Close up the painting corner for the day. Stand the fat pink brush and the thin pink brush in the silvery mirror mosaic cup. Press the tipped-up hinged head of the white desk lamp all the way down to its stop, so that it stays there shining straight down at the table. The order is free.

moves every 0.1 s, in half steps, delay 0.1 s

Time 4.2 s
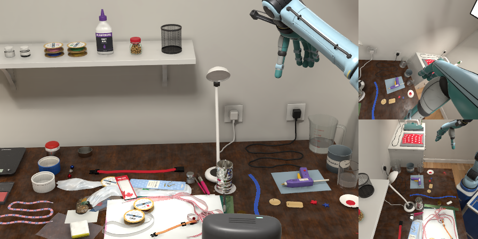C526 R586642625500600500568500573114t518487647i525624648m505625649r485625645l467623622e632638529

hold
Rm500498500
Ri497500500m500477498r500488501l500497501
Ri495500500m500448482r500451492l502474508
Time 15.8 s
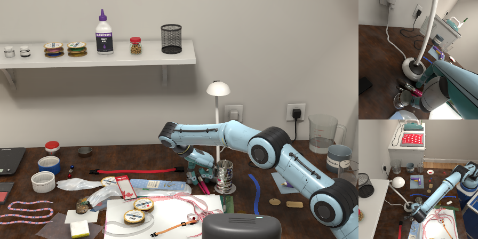C526 R520777673500600500597500526015t518532648i518578649m508552589r488548579l475547571e568693588

hold
hold
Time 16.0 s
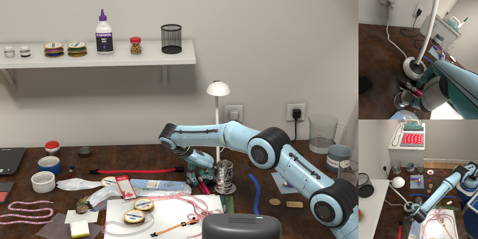C526 R520778673500600500597500526015t518532648i518578649m508552589r488548579l475547571e567693588

R500500498t500503500i500499500
R500502500t500506499i500495500
hold
R500502500t500506500i500495500
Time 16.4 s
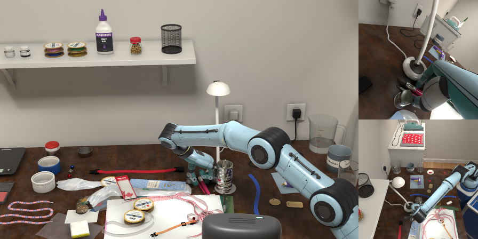C526 R520778673500600500597500526012t518534648i518577649m508552588r488548579l475547571e567693588

Ri501495500
Rt500503500i501494500
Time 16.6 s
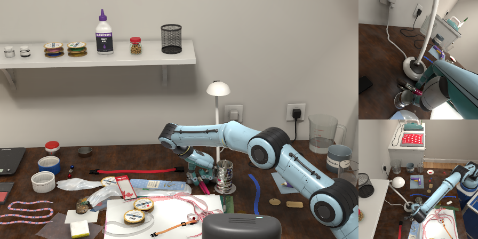C526 R520778673500600500597500526007t518538648i518574649m508552588r488548579l475547571e567693588

Rt500501500i500498500
Rt500505498i500495498m500500499r500500499l500500499
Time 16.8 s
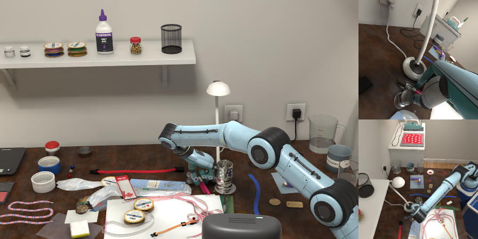C526 R520778673500600500597500526005t518539648i518573650m508552588r488548579l475547571e567693588

Rt501507498i501493497m500500496r500500497l500500497
Rr500500496l501500497
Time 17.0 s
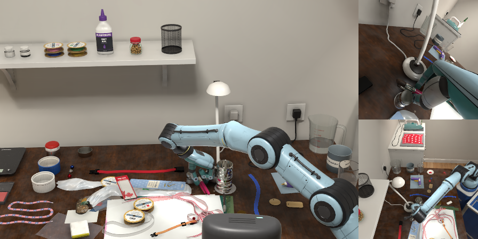C526 R520778673500600500597500526005t518540648i518572650m508552588r488548579l475547571e567693588

R500500500t500507498i501492498m500500496l501501497
Rt500506499m500500496r500500497l501501497
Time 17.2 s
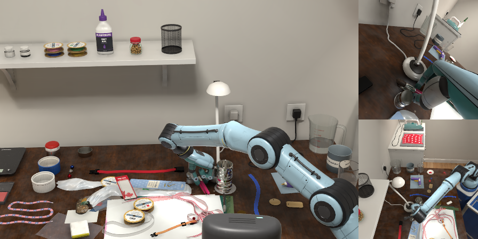C526 R520778673500600500597500526003t518541648i519571649m508552585r488548576l475547569e567693588

R500498500m500500496r500501497
R500498498l500501498
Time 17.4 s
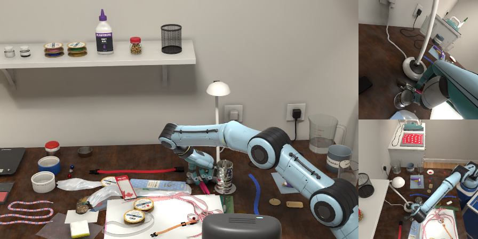C526 R520778673500600500597500526002t518542647i519571649m508552583r488548574l475547567e567693588

R498496498m500500498r500501498
Rl500500499
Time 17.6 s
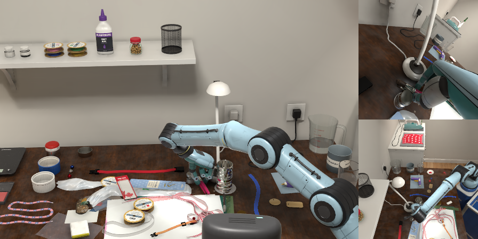C526 R520778673500600500597500526001t518542648i519570649m508552581r488548573l475548566e568693588

R500496500t501505498
R500494500
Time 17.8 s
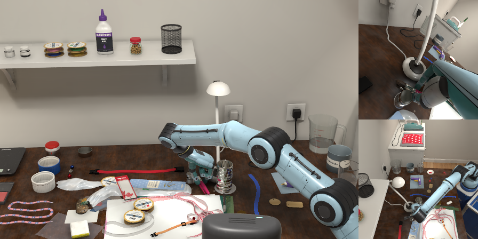C526 R519777672500600500597500526001t518542648i519570649m508552580r488549572l475548565e567693588

R500492500
R500492500t501507498i501494498
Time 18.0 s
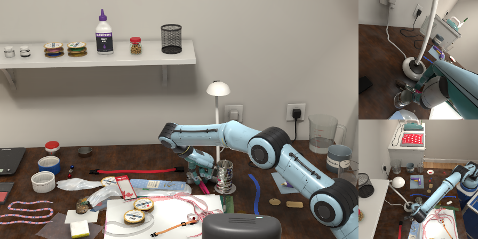C526 R519777673500600500597500526001t518542647i519569649m508552580r489549571l474548565e567693588

R500490500t501508498i501493498m500500498r499501498l500500499
R500488500t501509498i501492498m500500497l500501498
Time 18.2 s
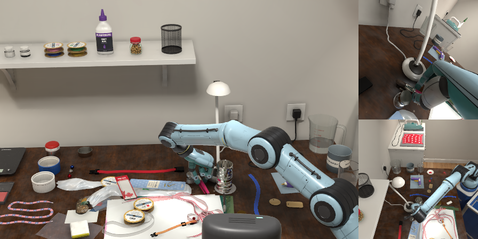C526 R519776673500600500597500526001t518542647i519569649m508552580r489549571l474548565e568693588

Rt501510497i501491497m500500497r500501497l500501497
R500494500m500501497r500501497
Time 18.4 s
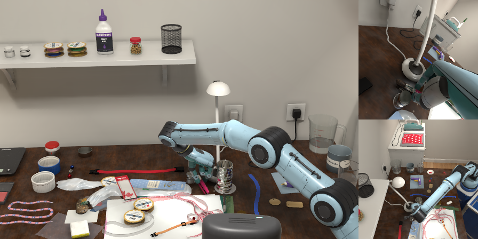C526 R519776673500600500597500526001t518543647i519569649m508553579r488549570l474548564e568693588

hold
hold
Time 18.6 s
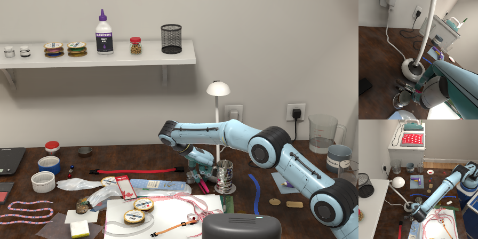C526 R519775673500600500597500526000t518543647i519569649m508553577r488550568l474549562e568692588

R498474498
R494444498502500502500i501490497m500500499r500501499l500501499
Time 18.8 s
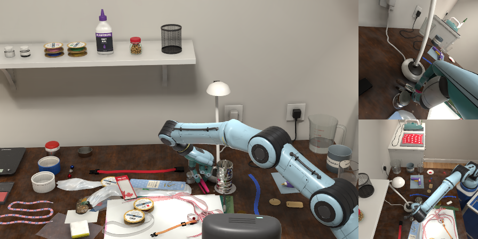C526 R519775673500600500597500526001t518543647i519569649m508554576r488550567l474549562e568692588

R492406495504496506500
R491386491507492511500
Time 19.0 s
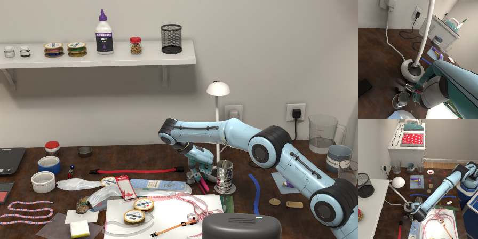C526 R519771672500600500597500526001t518543647i519569649m508554576r488550567l474549561e568691587

R493376487515484517500
R495382486520478524500
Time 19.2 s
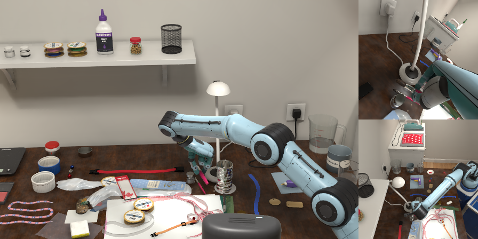C526 R518762672497600502596502527001t518543647i519569649m508554575r488551567l474550561e570687585

R503398484524474528500
R509416485524474530500
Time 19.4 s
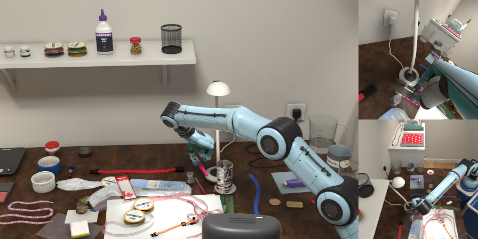C526 R517752671491599507594506533001t518543647i519569649m508554575r488551567l474550561e574679580

R517434485524474532500
R521444486526474532500
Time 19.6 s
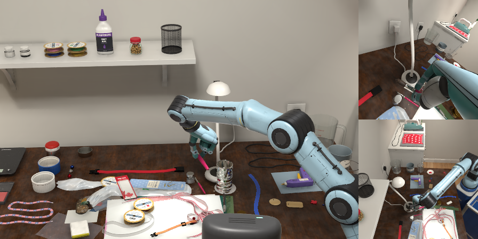C526 R517745670482597513590512541001t518543647i519569649m508554575r488551567l474550561e581670574

R527452486526474532500
R531458486526472532500
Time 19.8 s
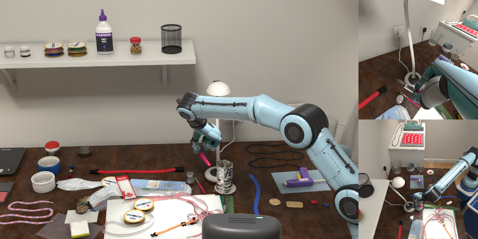C526 R518739670471594517585517549001t518543647i519569649m508554575r488551567l474550561e589663567

R535462487526472532500
R537466489526472532500
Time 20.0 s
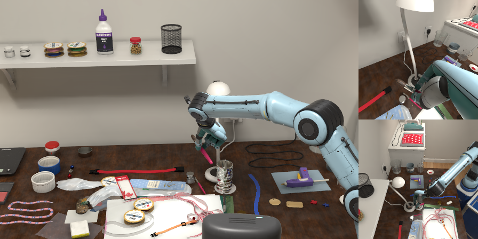C526 R520735669461590522580521557001t518543647i519569649m508554575r488551567l474550561e597658561

R539470489526474532500
R539474491526474532500
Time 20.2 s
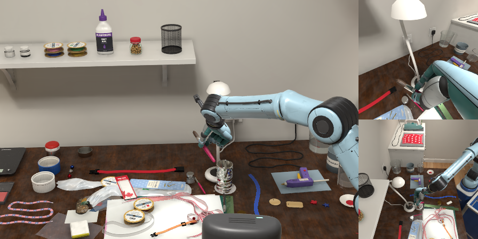C526 R523732668451584525572523565001t518543647i519569649m508554575r488551567l474550561e605653555

R541478491526474532500
R541482493526472530500e568476451
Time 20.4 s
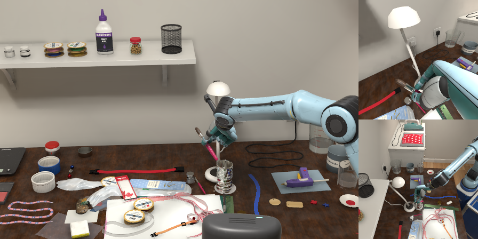C526 R525730667442577526565524572001t518543647i519569649m508554575r488551567l474550561e612651550

R543488495526472530500
R541492495526474530500
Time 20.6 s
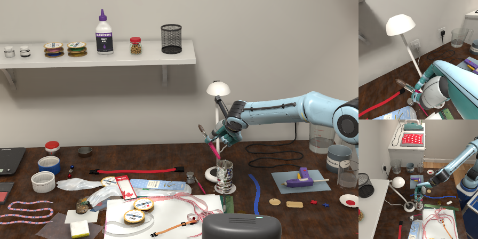C526 R528727667433569527556524579001t518543647i519569649m508554575r488551567l474550561e618649546

R541496495526474532500
R541500495524474532500
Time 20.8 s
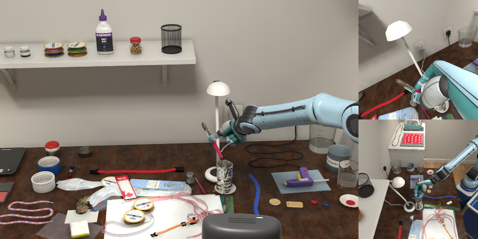C526 R531726666425561526548522585001t518543647i519569649m508554575r488551567l474550561e622648543

R540506497524472532500
R540510499526472532500
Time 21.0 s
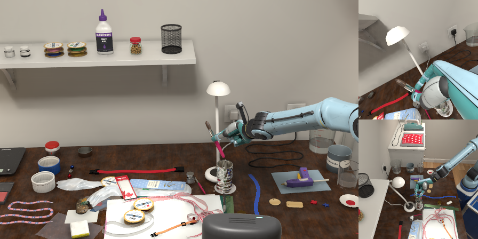C526 R534726666418552524539520590001t518543647i519569649m508554575r488551567l474550561e626649540

R540514501526472532500
R540516503526474532500
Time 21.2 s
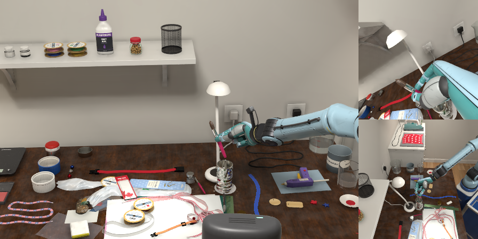C526 R537726665412543520529517594001t518543647i519569649m508554575r488551567l474550561e629653539

R540518505526474532500
R538520505524476530500
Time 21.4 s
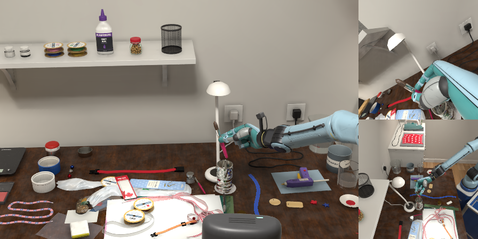C526 R540726665407533515520512597001t518543647i519569649m508554575r488551567l474550561e630657539

R532518505520478528500
R524516504516484521500
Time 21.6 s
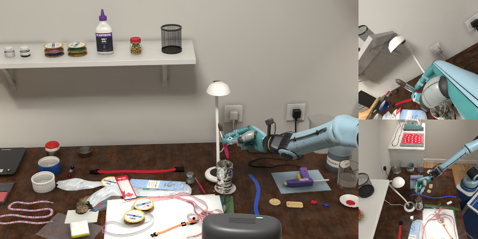C526 R543728665403524510512506599000t518543647i519569649m508554575r488551567l474550561e631660542

R516510503509490513500
hold
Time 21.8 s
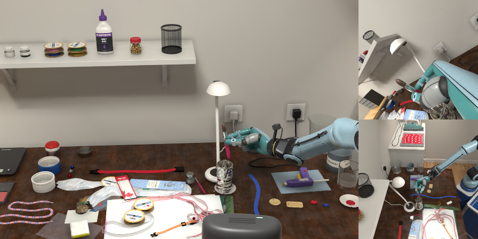C526 R545729665402517506506502600000t518543647i519569649m508554575r488551567l474550561e631663546

hold
R500502500500500502500
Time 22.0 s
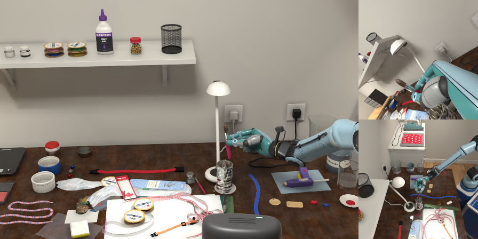C526 R546729665401515504504500600000t518543647i519569649m508554575r488551567l474550561e631664547

Rt502509498i502490497
R500500500
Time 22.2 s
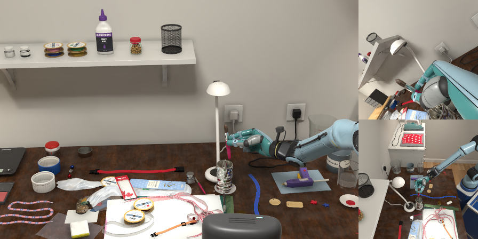C526 R546729665401514504504500600000t518543647i519569649m508554575r488551567l474550561e631664548

hold
R500506500
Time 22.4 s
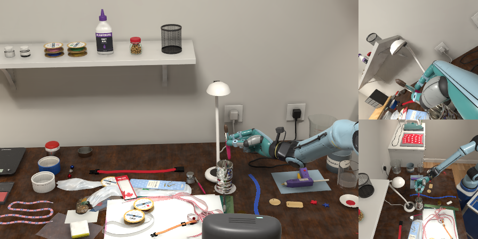C526 R546729665401514504504500600001t519543648i519569649m508554575r488551567l474550561e630664548

R500520500
R500536500500498500500
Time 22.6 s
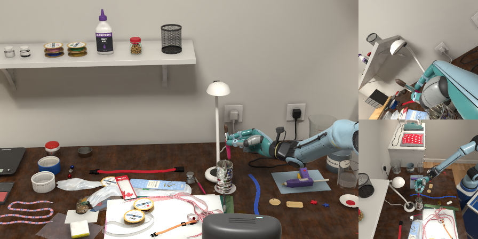C526 R546729666401514504504500600001t519543648i519569649m508554575r488551567l474550561e630664548

R500550500
R500562502
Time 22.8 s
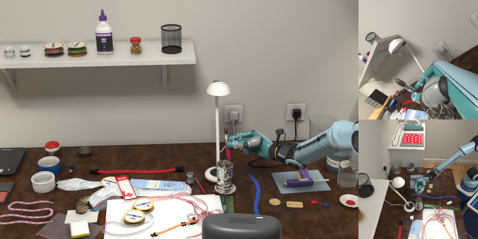C526 R546732665401514504504500600001t519543648i519569649m508554575r488551567l474550561e630665549

R500570502
R500568500
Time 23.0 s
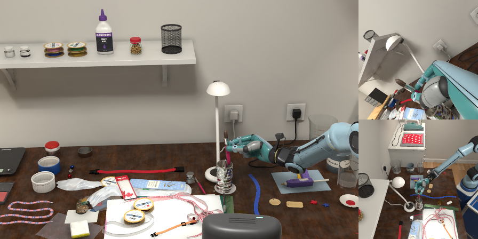C526 R546737666401514503504500600001t519543648i519569649m508554575r488551567l474550561e629666552

R500560500
R500550500
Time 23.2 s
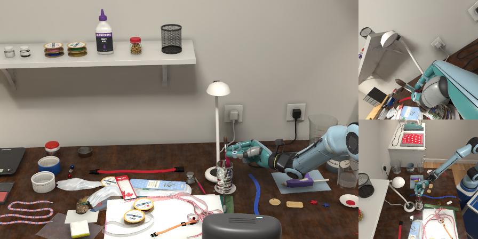C526 R546743666401514503503500600001t519543648i519569649m508554575r488551567l474550561e628669555

R500538500
R500524500
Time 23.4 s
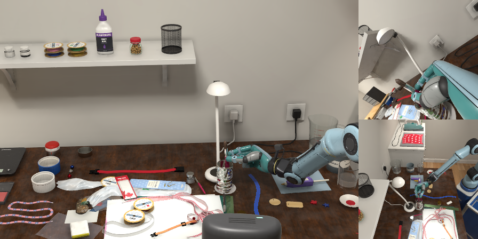C526 R546748666401514503504500600001t519543648i519569649m508554575r488551567l474550561e628671557

hold
R500506500
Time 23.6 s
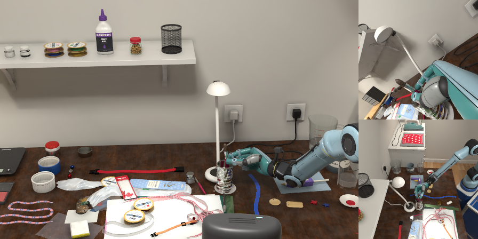C526 R546750666401514503503500600001t519543648i519569649m508554575r488551567l474550561e627672558

hold
hold
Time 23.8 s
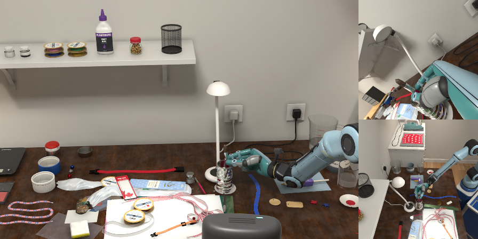C526 R546751666401514503503500600001t519543648i519569649m508554575r488551567l474550561e627672559

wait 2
Rt501503500i500499500
Rt500487503i498520504m500500502r500500501
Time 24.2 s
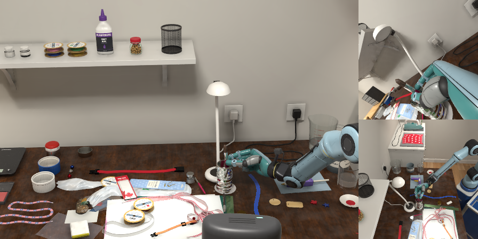C526 R546751666401514503504500600001t519543648i519569649m508554575r488551567l474550561e627672559

Rt499468503i498537502m500498508r500498505l501499502
Rt499452500i498544499m499498511r500496506l501497506
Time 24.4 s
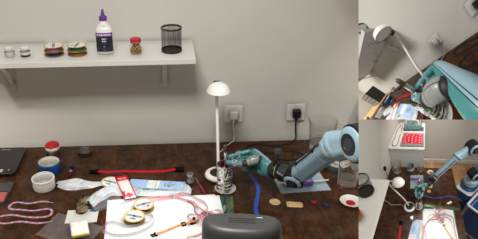C526 R546751666401514503504500600004t519542649i519573651m508554575r488551567l474550561e627672559

Rt499458497i500530497m500499505r500498506l501497508
Ri501521496m500500506l500499504
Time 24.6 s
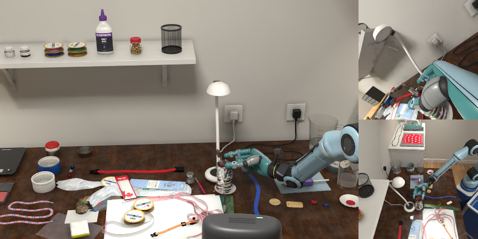C526 R546751666401514503504500600045t518514651i517603652m508552582r488549571l474549563e627672559

Rt500488497m500500504r500500502l500500502
Rr500500502l500500502
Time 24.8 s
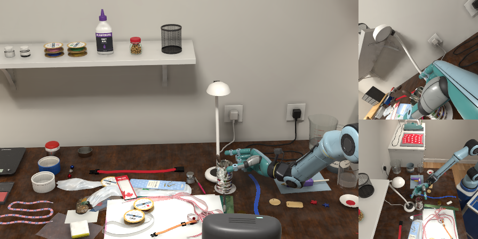C526 R546751666401514503504500600075t518492648i518618650m508552584r488548574l474547568e627672559

Rr500500502l501499503
Rr500500502l501500502
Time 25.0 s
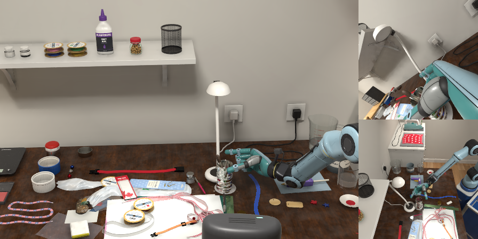C526 R546751666401514503504500600081t518488647i518622649m507552588r488548575l474547568e627672559

Rr500500503l501500502
hold
Rt500505501i500499500
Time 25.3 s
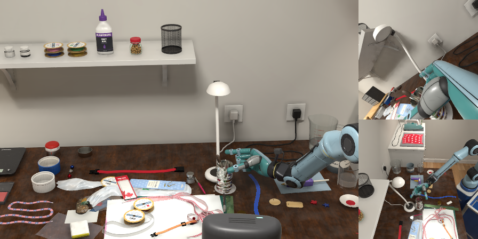C526 R546751666401514503504500600082t518487647i518622649m507552588r488548577l475547571e627672559

R506480498500502498500t500508501i500496501
R512454497498504496500t500511501i500493501
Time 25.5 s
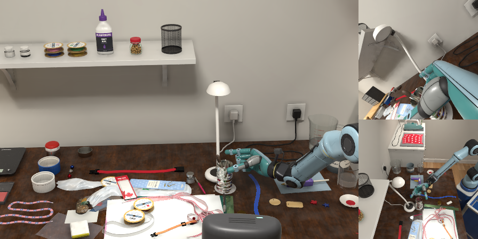C526 R546751666401514504504500600078t518490648i518619649m507552588r488548578l475547571e627672559

R513426493495508490500t500511500i500493499
R507414489487516481500t500511500i500495499
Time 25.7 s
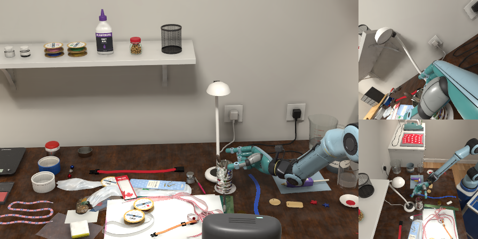C526 R547747666401515505505501600067t518497648i518612651m507552588r488548578l475547571e628670557

R495416486484522473500t500511500i500497498
R487430485480526468500t500509499i500496499
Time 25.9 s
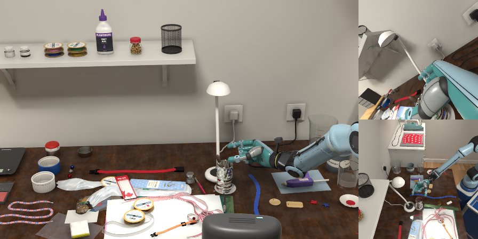C526 R548740665403521509510504599058t518504648i518609650m507552588r488548578l475547571e629666550

R479446484481526466500t500510493i500493500
R473458484481526466500t500511485i499490496
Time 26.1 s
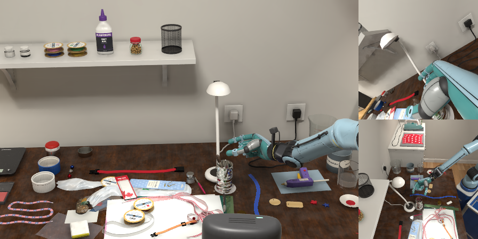C526 R547735664406530515518509598051t518510648i518607649m507552588r488548578l475547571e631661542

R469466486481526466500t501510483i500489490
R467472485479528466500i500490485
